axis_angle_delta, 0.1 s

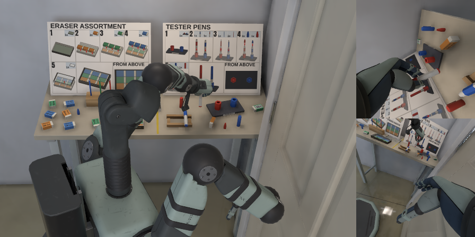R 373 -75 110, -34 24 -91, 65 76 -4, 81, tips 13 -10 103, 18 89 104, 3 89 105, -11 90 102. L 550 437 108, 19 59 -78, -97 24 -5, 6, tips 13 -28 105, 20 -47 106, 6 -46 106, -9 -36 48. Base. Camera -170 -718 1158, 36 66 -66, 89 -45 4

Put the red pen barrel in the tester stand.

right position: 0.0 -0.1 0.0; rotation: 0.99 0.14 0.05 0.1
left position: 3.9 -0.6 0.7; rotation: 0.93 -0.05 0.36 19.8; gripper: 0.0; thumb: 0.2 -0.9 -0.2; index: -0.2 0.7 -0.2; middle: 0.0 0.4 -0.2; ring: 0.0 0.0 0.0
base: 0.0 0.0 0.0
